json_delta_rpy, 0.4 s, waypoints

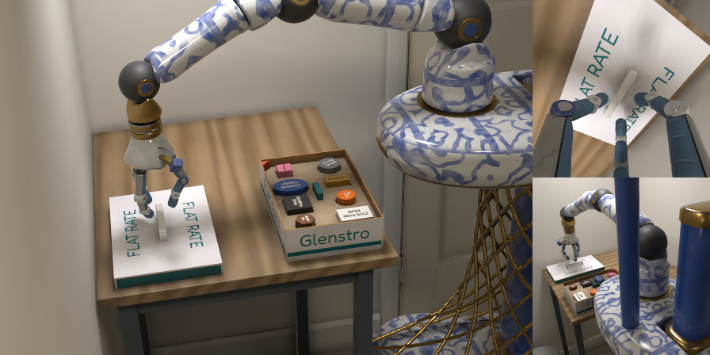R 686 75 83, -1 1 -100, 100 0 -1, 43, tips 0 -30 147, 26 15 147, -26 14 147. Base. Camera 700 1551 959, -13 -86 -50, -98 18 -5

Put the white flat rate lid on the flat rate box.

{"arm": {"position": {"x": 1.8, "y": 0.2, "z": 0.1}, "rotation": {"roll": -0.2, "pitch": -0.5, "yaw": 0.1}, "thumb": {"thumb_x": 0.0, "thumb_y": 0.2, "thumb_z": 0.2}, "index": {"index_x": 0.2, "index_y": 0.2, "index_z": 0.1}, "middle": {"middle_x": -0.3, "middle_y": 0.1, "middle_z": 0.1}}}
